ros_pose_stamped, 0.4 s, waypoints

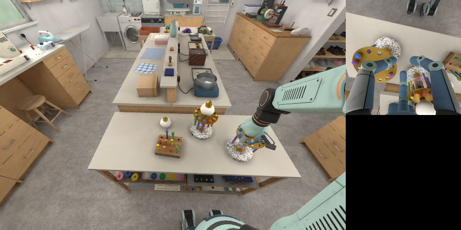R 337 -124 235, 1 -2 -100, 36 93 -2, 35, tips 0 -25 147, 22 13 147, -22 13 147. Base. Camera 51 210 742, 66 0 -75, 0 -100 0
pose: {position: {x: 0.3368, y: -0.1244, z: 0.2348}, orientation: {x: 0.183, y: 0.983, z: -0.010, w: 0.005}}
gripper: {position: 0.0347}
thumb: {thumb_x: 0.0000, thumb_y: -0.0255, thumb_z: 0.1468}
index: {index_x: 0.0218, index_y: 0.0126, index_z: 0.1468}
middle: {middle_x: -0.0221, middle_y: 0.0126, middle_z: 0.1466}
base: {forward: 0.0000, left: 0.0000, turn_left: 0.000}

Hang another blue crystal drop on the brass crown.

pose: {position: {x: 0.3593, y: 0.0228, z: 0.2071}, orientation: {x: 0.300, y: 0.954, z: -0.003, w: 0.005}}
gripper: {position: 0.0348}
thumb: {thumb_x: 0.0000, thumb_y: -0.0258, thumb_z: 0.1468}
index: {index_x: 0.0219, index_y: 0.0129, index_z: 0.1468}
middle: {middle_x: -0.0226, middle_y: 0.0127, middle_z: 0.1465}
